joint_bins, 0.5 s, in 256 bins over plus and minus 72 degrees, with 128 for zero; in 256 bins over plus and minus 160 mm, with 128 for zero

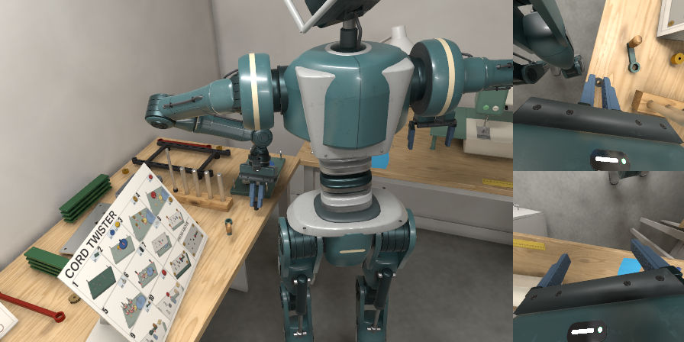R joints 68 88 -94 135 -110 72 -130, 273 -332 149, 0 0 -100, 0 100 0, 110. L joints 59 58 -112 132 66 -80 60, 146 239 60, -40 15 -91, 35 94 0, 13. Torso joints 483. Base. Camera -903 210 869, 84 2 -55, -3 -100 -7

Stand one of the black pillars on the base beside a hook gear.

128 128 128 128 128 128 128 255 139 113 132 124 136 113 106 25 128 128 128 128
